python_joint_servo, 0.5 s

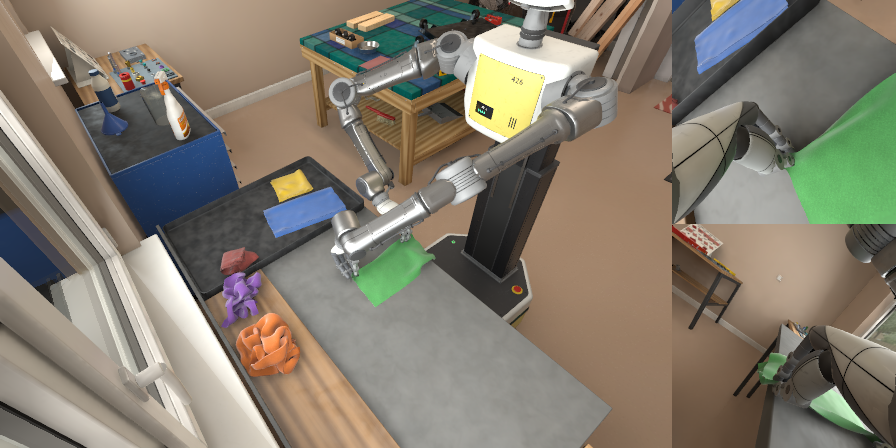R joints 56 51 -109 108 42 15 5, 442 -40 22, 0 47 -88, -1 88 47, 0, tips 16 37 134, 23 50 134, 6 51 135, -11 52 131. L joints 78 1 -128 18 -33 57 111, 684 -36 21, -1 47 -88, -1 88 47, 0, tips 17 -43 135, 25 -56 136, 7 -55 136, -11 -52 132. Torso joints 791. Base. Camera 1138 607 1061, -37 -59 -72, -81 59 -7
right.servo_j([0.976, 0.883, -1.901, 1.893, 0.735, 0.259, 0.084])
right.gripper.move(0.000)
right.move_thumb(0.016, 0.037, 0.134)
right.move_index(0.023, 0.050, 0.134)
right.move_middle(0.006, 0.051, 0.135)
right.move_ring(-0.011, 0.052, 0.131)
left.servo_j([1.363, 0.013, -2.235, 0.309, -0.575, 0.997, 1.934])
left.gripper.move(0.000)
left.move_thumb(0.017, -0.043, 0.135)
left.move_index(0.025, -0.056, 0.136)
left.move_middle(0.007, -0.055, 0.136)
left.move_ring(-0.011, -0.052, 0.132)
torso.move(0.791)
base.move(0.000, 0.000, 0.000)

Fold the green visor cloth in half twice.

right.servo_j([0.980, 0.880, -1.910, 1.885, 0.736, 0.268, 0.088])
right.move_thumb(0.018, 0.057, 0.127)
right.move_index(0.022, 0.041, 0.130)
right.move_middle(0.006, 0.045, 0.132)
left.servo_j([1.350, -0.012, -2.247, 0.259, -0.570, 1.017, 1.925])
left.move_thumb(0.020, -0.065, 0.126)
left.move_index(0.022, -0.041, 0.130)
left.move_middle(0.006, -0.048, 0.132)
